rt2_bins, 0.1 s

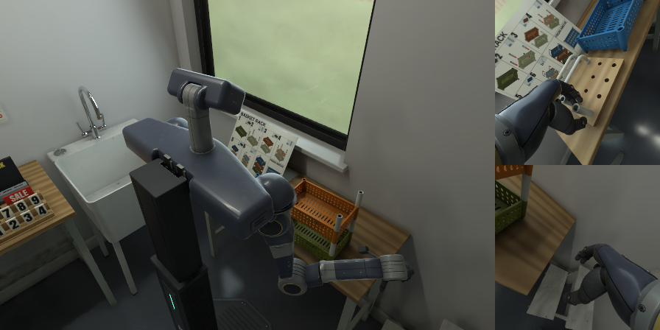R 402 -480 132, 0 0 -100, 100 0 0, 76, tips 15 1 125, 24 92 126, 6 92 125, -10 40 66, -21 39 59. L 380 514 82, 0 0 -100, -82 57 0, 31, tips 15 -24 124, 24 -70 126, 7 -70 125, -10 -40 66, -21 -39 59. Base. Camera -365 -600 1138, 54 58 -62, 72 -70 -3

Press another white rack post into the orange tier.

0 128 128 128 128 128 128 55 128 128 128 128 128 128 128 128 128 128 128 128 128 128 128 128 128 128 128 128 128 171 128 128 128 128 128 128 128 128 128 128 128 128 128 128 128 128 128 128
